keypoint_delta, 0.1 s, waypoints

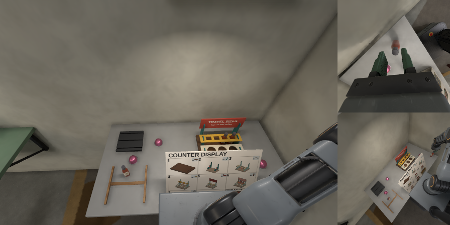R 624 698 236, 22 97 -11, -47 1 -88, 36. Base. Camera 1620, 0 73 68, 100 0 0

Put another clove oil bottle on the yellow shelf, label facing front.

R500520500 B500500500
